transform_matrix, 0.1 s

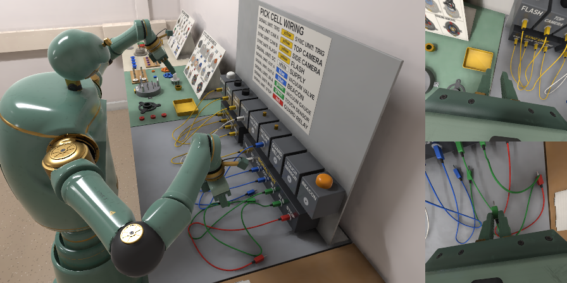R 474 -300 111, 24 0 -97, 0 -100 0, 12. L 455 382 256, 50 0 -87, 0 -100 0, 22. Camera 281 -844 742, 23 78 -58, 96 -29 0
right matrix: 0.970 -0.002 0.243 0.474 -0.002 -1.000 -0.004 -0.300 0.243 0.003 -0.970 0.111; gripper: 0.012
left matrix: 0.867 -0.002 0.498 0.455 -0.002 -1.000 0.000 0.382 0.498 -0.001 -0.867 0.256; gripper: 0.022

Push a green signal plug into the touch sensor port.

right matrix: 0.971 -0.002 0.240 0.466 -0.002 -1.000 -0.003 -0.288 0.240 0.002 -0.971 0.145; gripper: 0.000
